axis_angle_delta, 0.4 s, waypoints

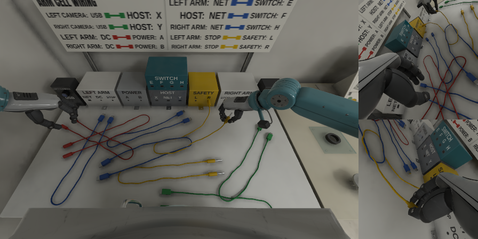R 458 -195 70, 1 -1 -100, 61 79 -1, 8, tips 15 34 124, 24 57 126, 6 57 125. L 373 362 173, 0 0 -100, -64 77 0, 27, tips 15 -26 124, 24 -68 125, 6 -68 125. Base. Head 0 55. Camera 125 0 545, 57 0 -82, 0 -100 0

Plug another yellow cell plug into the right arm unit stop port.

right position: 3.6 -1.2 0.2; rotation: -0.01 -0.01 1.00 28.7; gripper: 0.0; thumb: 0.2 2.1 -0.8; index: -0.2 -1.0 -0.4; middle: -0.1 -0.9 -0.5
left position: 0.0 0.0 0.0; gripper: 2.8; thumb: 0.0 0.1 0.0; index: 0.0 -0.1 0.0; middle: 0.0 0.0 0.0
base: -0.1 0.0 0.0
